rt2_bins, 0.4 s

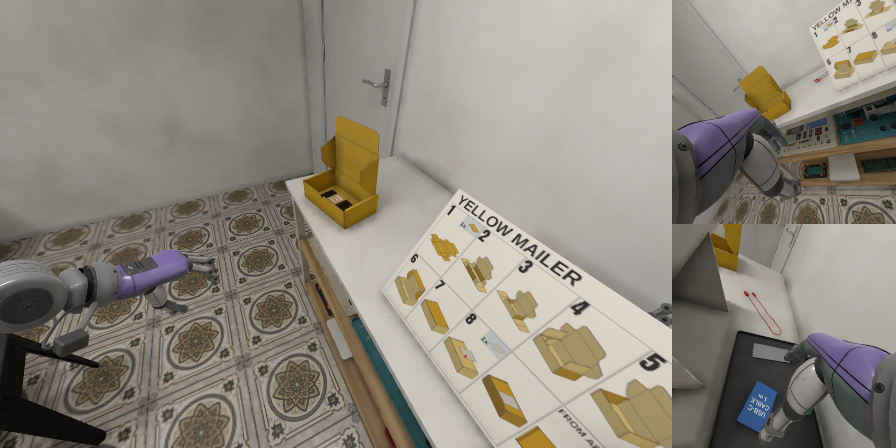R 372 -520 894, -4 8 -100, 100 5 -4, 96, tips 15 -11 123, 21 105 125, 4 105 126, -13 106 121. L 429 293 890, 21 -15 -97, -79 55 -26, 56, tips 15 -12 125, 21 -82 125, 4 -83 126, -13 -82 122. Base. Camera 172 6 1314, 74 6 -66, 8 -100 0

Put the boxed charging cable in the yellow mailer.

0 128 130 88 128 128 128 0 128 128 128 128 128 128 128 128 128 128 128 128 128 128 128 128 128 128 106 128 128 128 128 128 128 128 128 128 128 128 128 128 128 128
